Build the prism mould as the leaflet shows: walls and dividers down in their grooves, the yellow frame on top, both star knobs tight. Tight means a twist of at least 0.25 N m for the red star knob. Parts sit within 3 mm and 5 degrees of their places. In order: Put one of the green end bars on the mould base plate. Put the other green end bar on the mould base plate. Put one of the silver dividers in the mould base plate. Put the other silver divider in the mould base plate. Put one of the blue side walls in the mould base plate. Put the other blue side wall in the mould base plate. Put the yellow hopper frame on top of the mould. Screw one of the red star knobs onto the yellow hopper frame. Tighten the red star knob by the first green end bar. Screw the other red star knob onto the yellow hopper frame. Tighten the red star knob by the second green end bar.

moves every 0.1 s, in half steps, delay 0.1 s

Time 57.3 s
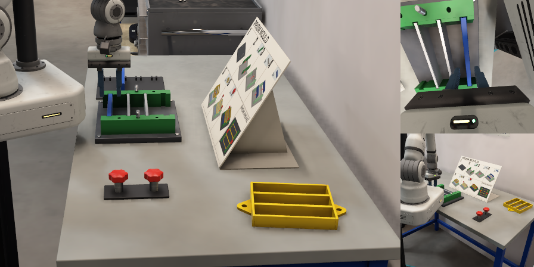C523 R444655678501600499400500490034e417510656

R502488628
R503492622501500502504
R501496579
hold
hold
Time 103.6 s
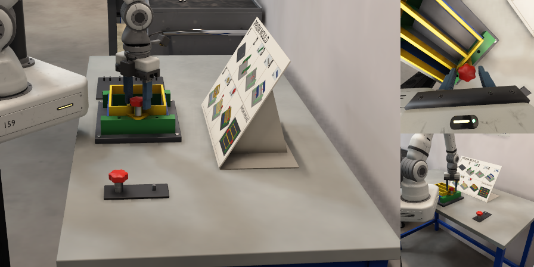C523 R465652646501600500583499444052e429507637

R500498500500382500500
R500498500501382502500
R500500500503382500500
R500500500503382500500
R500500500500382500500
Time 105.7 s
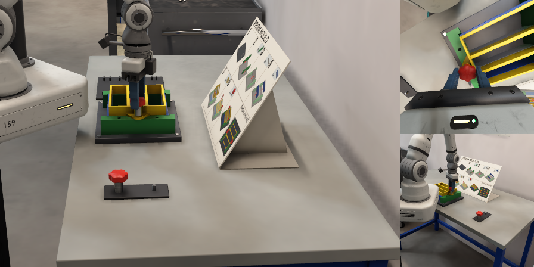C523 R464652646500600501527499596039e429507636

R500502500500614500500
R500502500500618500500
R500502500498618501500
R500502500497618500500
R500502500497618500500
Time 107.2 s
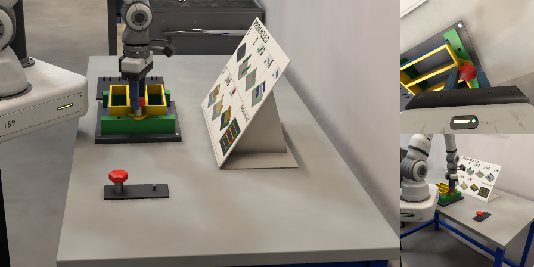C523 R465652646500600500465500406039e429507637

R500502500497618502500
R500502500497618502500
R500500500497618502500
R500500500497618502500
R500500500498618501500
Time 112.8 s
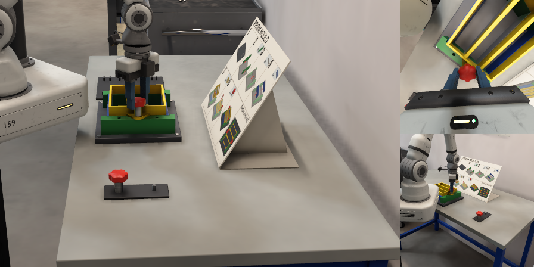C523 R464652646500600501569499572039e430507636

R500500500497616500500
R500500500497616500500
R500500500497618500500
R500500500497618500500
R500500500498616501500
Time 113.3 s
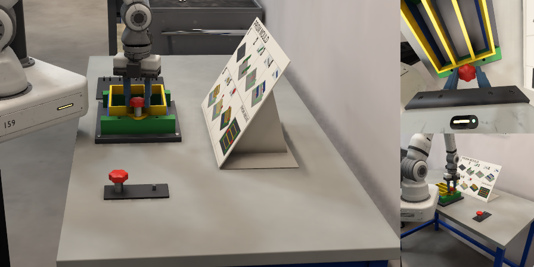C523 R465653646501600500596499473039e429507637

R499500498497616500500
R499500498497618500500
R499500498497618500500
R499500498497616500500
R499500498497616500500
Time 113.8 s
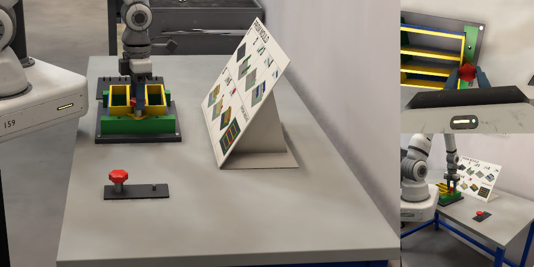C523 R465653646501600500521500402039e430508637

R499500498497616500500
R499500498496618501500
R500500500497618502500
R500500500497616502500
R498500501497614502500
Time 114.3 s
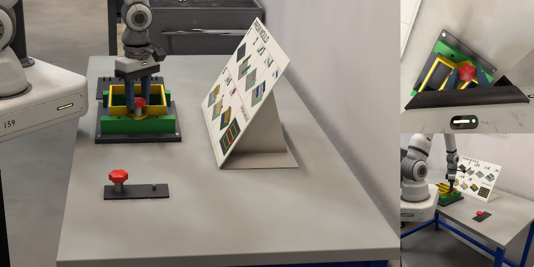C523 R465653646500600500424500435039e430508637

R498500501497606502500
R498500501498594501500
R498500501498582501500
R500500500500574503500
R500500500500564503500
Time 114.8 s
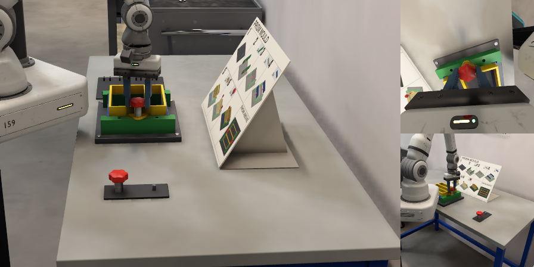C523 R464653646500600500402500519040e430508637

R500500500498552501500
R500500500498530501500
hold
hold
R500500500501506502514
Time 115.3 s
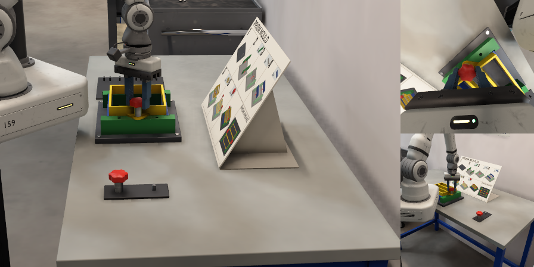C523 R465653646500600500414500551038e430508637

hold
hold
hold
hold
hold
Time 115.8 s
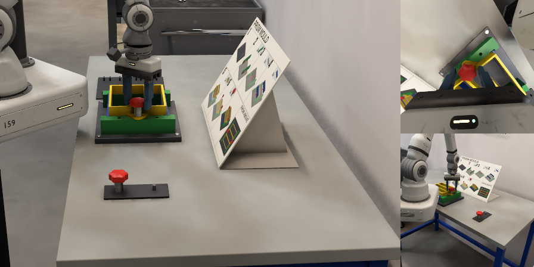C523 R465653646499600500415499553052e430508637

hold
hold
R499472498
R498448491500494500500
R496452458500464500500
R493472420500432500503
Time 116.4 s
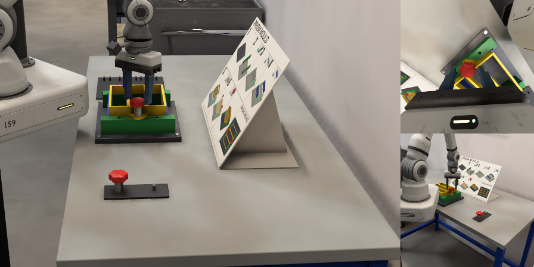C523 R465647645499600500415499552052e425505635

R494494395500412500500
R493510386500406500503
R492518384500404500500
R494520385500402500500
R494518385500402500500
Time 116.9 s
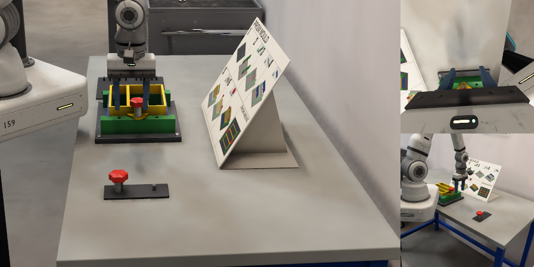C523 R463646619500600500402500478055e422503622

R494518385500402500503
R493518383500402500500
R492520384500402500500
R494520388499406498500
R494520395497412500500
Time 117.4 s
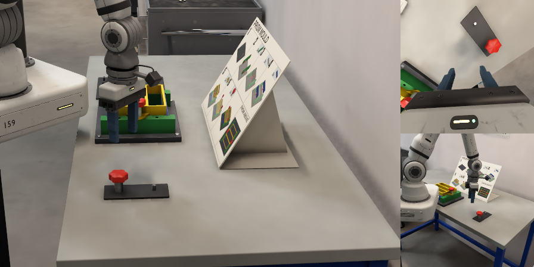C523 R461651588500600501457500410058e426507604

R495520419497432500500
R498520447498454501500
R500514473498476501500
hold
R500500500499500498500
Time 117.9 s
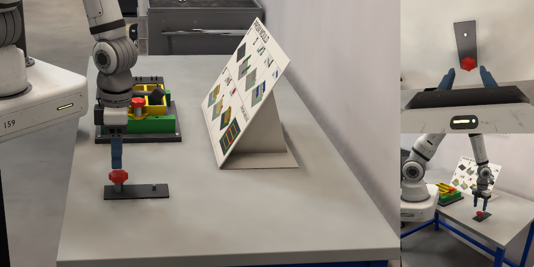C523 R460656569500600500510500400058e428512592

hold
hold
R503522498
R506546498500500500493
R506554498
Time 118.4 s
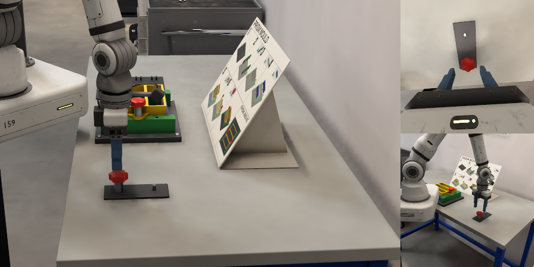C523 R460657569501600499510499400058e429513591

R502544499
R498524501
R498508501
hold
R500500500500500500460
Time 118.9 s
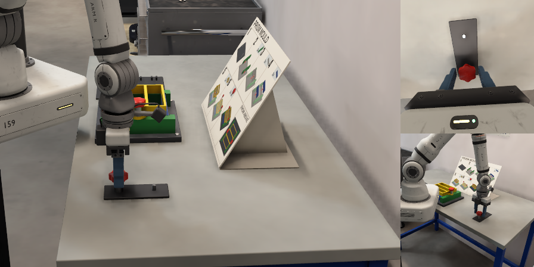C523 R461667569500600499510499400051e436519587

R500500500500500500460
R500500500500500500460
R500500500500500500490
R500500500500500500490
R500500500500500500490
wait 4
R500468500
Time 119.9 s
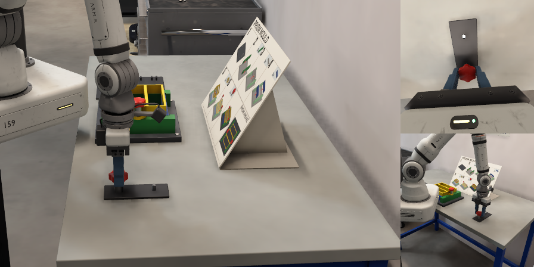C523 R461667569500600499510499400039e436519587

R498432501500498500500
R497404510500492500500
R497394522500484500500
R500402550500464500500
R500422580500440500500
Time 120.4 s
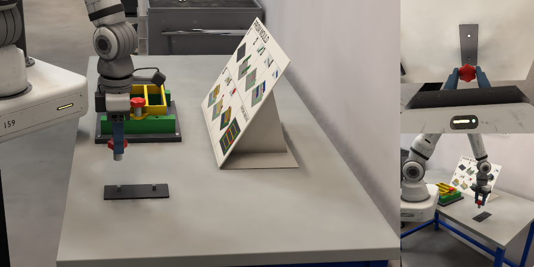C523 R461646572501600499519499402039e423508597

R500456607501420502500
R499486623501406502500
R499500630503400500500
R499502633503400500500
R499502633503400500500
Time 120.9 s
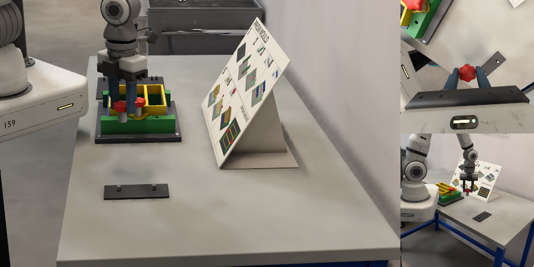C523 R460638603501600499583499445039e413500615

R502502633503398500500
R500500634503398500500
R499500633503400500500
R499500633503400500500
R499502633503398500500
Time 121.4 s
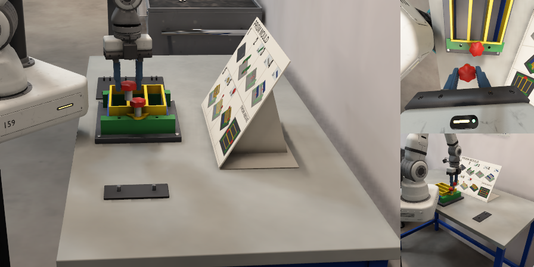C523 R460638638501600499594500533039e411499628

R500502634504398502500
R500502634504400502500
R502502633503400500500
R500502632503400500500
R500510627501404502500
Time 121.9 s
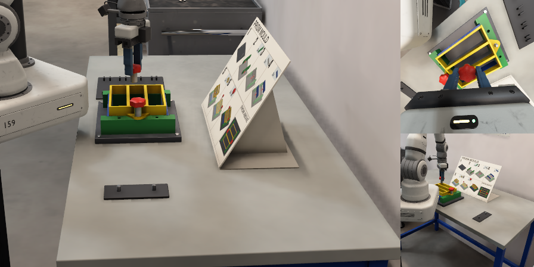C523 R460638673500600500529500596039e414502643

R500520614501414502500
R501538582503440500500
R501546544503466500500
R500534517503486500500
hold
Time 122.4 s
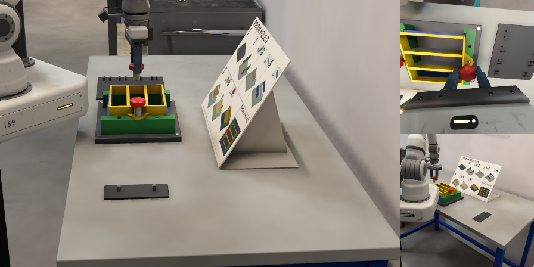C523 R459646694500600500474500596039e420509659

hold
hold
R500506503
R500512503500498500500
R498514501
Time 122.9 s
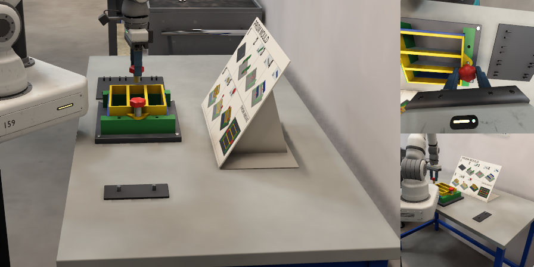C523 R459647695500600501473499596039e421510660

R500512500
R500512500
R500512500
R500512500
R500510500
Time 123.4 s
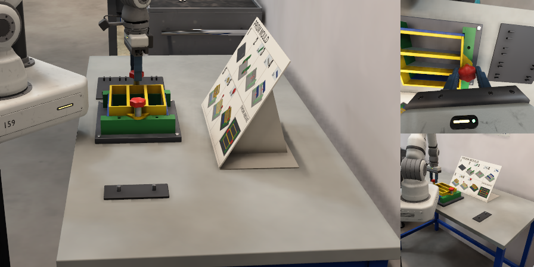C523 R459651695500600501472499596039e423512662

hold
hold
R501502502500548500500
R501502502500598500500
R501502502499618498500
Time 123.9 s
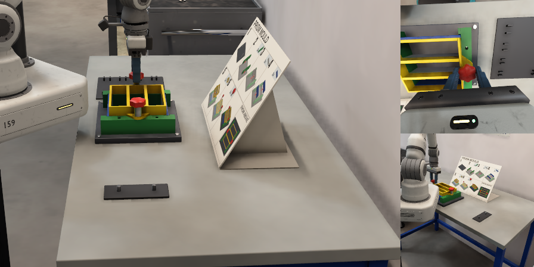C523 R459651695500600501495499600039e424512663

R501502502499618498500
R501502502499620498500
R503502500499620498500
R502502499499620498500
R502502499497620500500
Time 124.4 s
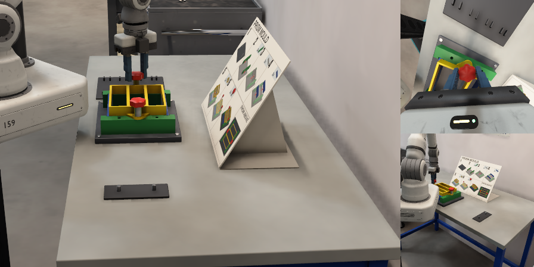C523 R459651695501600501586499550039e424512663

R502502499497620500500
R502502499499618498500
R502502499499618498500
R502502499499620498500
R500502497499620498500
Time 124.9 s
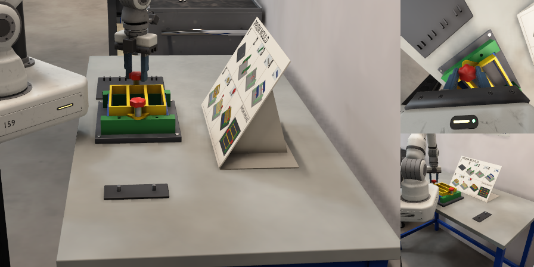C523 R459651695501600501585500447039e424512663

R500502497497620500500
R499502498497620500500
R499502498497620500500
R499502498497618500500
R499502498497618500500
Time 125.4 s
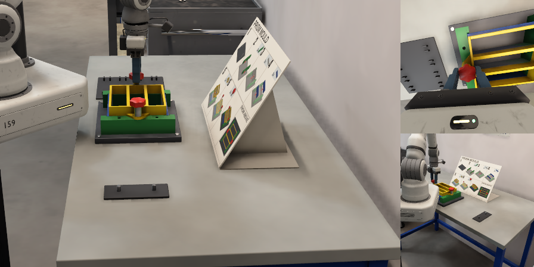C523 R460651695500600500491500400039e424512663

R499502498497620500500
R497502500497620500500
R497502500497618500500
R497502500498618501500
R498502501498618501500
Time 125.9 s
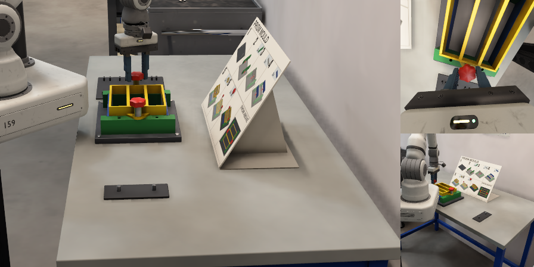C523 R459652695500600500408500461039e424512663

R498502501498612501500
R498502501498570501500
R498502501498526501500
hold
hold
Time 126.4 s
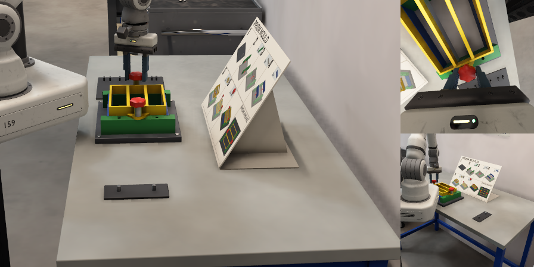C523 R459652695500600500403500524039e424512663

R500502500498500501513
hold
hold
hold
R498500501500492500500
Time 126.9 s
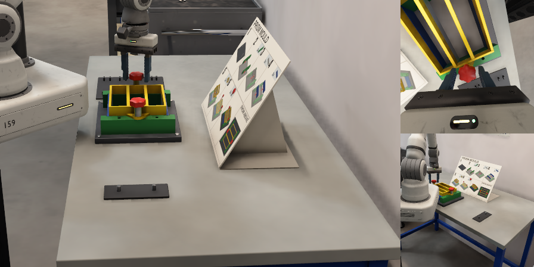C523 R459652695500600500403500525052e424513663

R500500500501452502500
R500500500501408502500
R500500500500386500500
R500500500500382500500
R500498500501382502500
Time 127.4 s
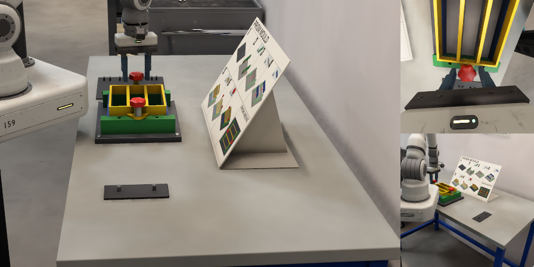C523 R459652695500600499409500459052e424513663

R502498499501382502500
R502500499500382500500
R500500500500382500500
R498500501498382501500
R500500500500382503500
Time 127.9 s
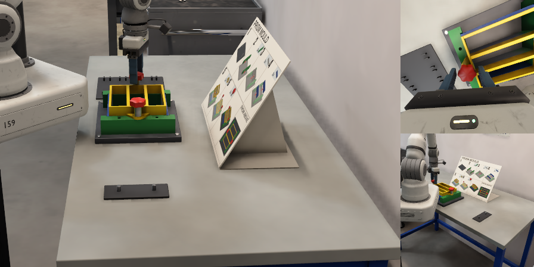C523 R459652695501600499494499400052e424513663

R500500500501382502500
R500500500501382502500
R500498500500382500500
R500498500500382500500
R500500500501382502500
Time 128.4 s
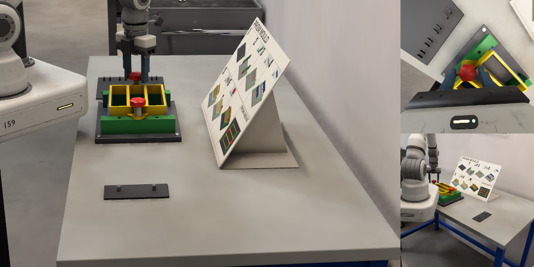C523 R459652695501600500586499449052e424512663

R500500500501382502500
R500500500500382500500
R500500500500382500500
R500500500501382502500
R500500500501382502500
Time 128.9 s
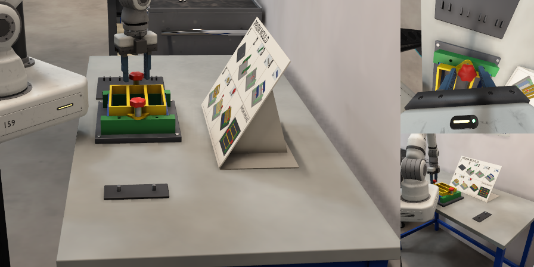C523 R459652695500600501585499553052e424512663

R500500500500382500500
R498498501500382500500
R498498501501382502500
R500500500501390502500
R502500499500430500500
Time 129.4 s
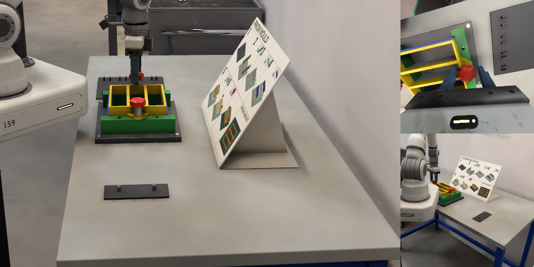C523 R459652695499600501493499600052e424512663

R500500500500474500500
hold
hold
R502500499500500500460
R500500500500500500460
R500500500500500500460
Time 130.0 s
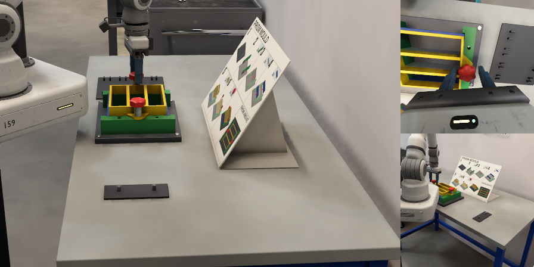C523 R459652695499600500472500596052e424513663

R500498500500502500460
R500498500500502500460
hold
R500498500500508500500
R500500500500548500500
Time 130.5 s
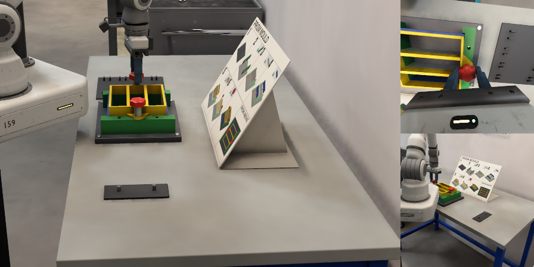C523 R459652695499600500473500596039e424513663

R500500500500592500500
R500500500499612498500
R500500500499616498500
R500500500499618498500
R500500500499618498500
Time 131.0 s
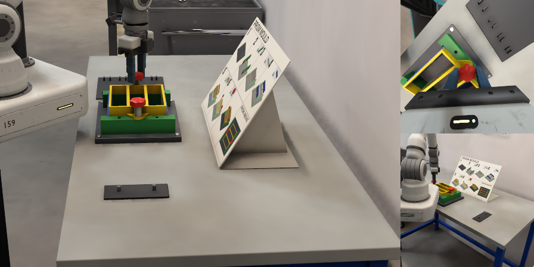C523 R459652695500600501557499582039e424512663

R500500500499618498500
R500500500497618500500
R500500500497618500500
R500500500497618500500
R500500500497620500500
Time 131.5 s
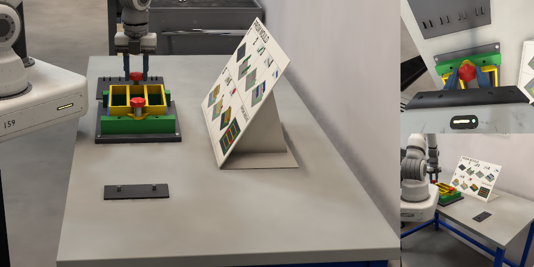C523 R459652695500600501599500487039e424512663

R500500500497620500500
R500500500497618500500
R500500500497618500500
R500500500497618500500
R500500500497618500500
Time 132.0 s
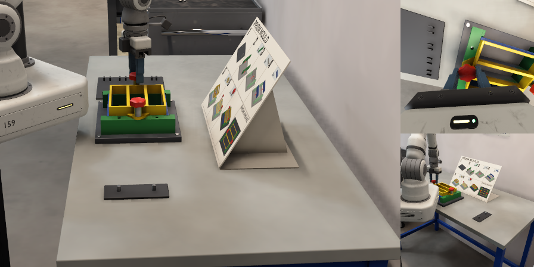C523 R459652695500600500534500406039e424513663

R500500500497618500500
R500500500497618500500
R500500500496618501500
R500500500496618501500
R500500500496618501500
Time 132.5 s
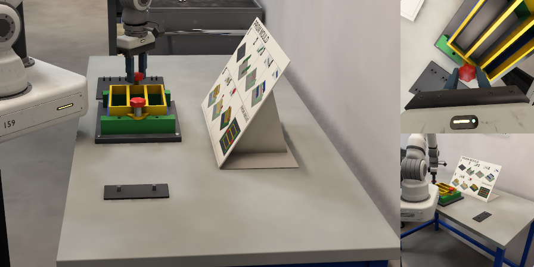C523 R459652695500600501432500426039e424513663

R500500500497618500500
R500500500498618501500
R500500500498610501500
R500500500498570501500
R500500500498526501500
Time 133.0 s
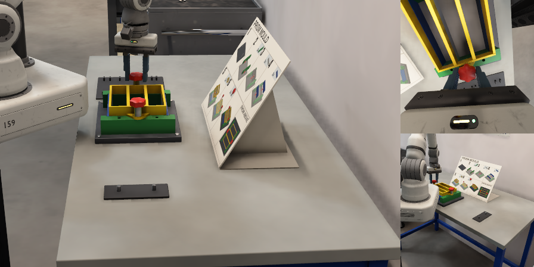C523 R459652695500600500402500519039e425513663

hold
hold
R500500500498500501513
hold
hold
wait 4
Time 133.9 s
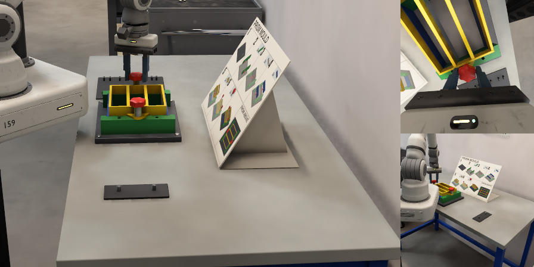C523 R459652695500600500403500524045e425513663

hold
R500498500500492500500
R500498500500452500500
R500500500501408502500
R500500500501386502500
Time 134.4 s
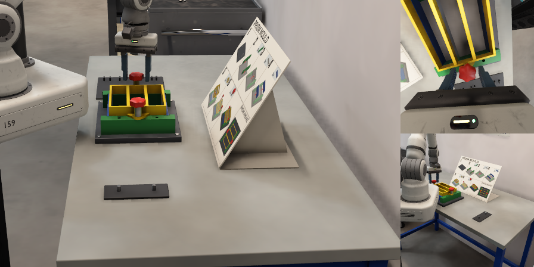C523 R459652695499600500400499500052e424513663

R500500500501384502500
R500500500500382500500
R500500500500382500500
R500500500501382502500
R500500500501382502500
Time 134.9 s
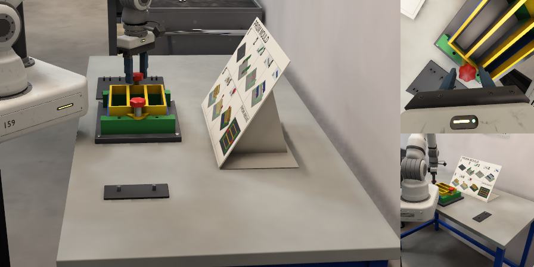C523 R459652695500600499453499412052e424513664

R502500499500382500500
R500498500500382500500
R499498498501382502500
R499500498500382503500
R500500500500382500500
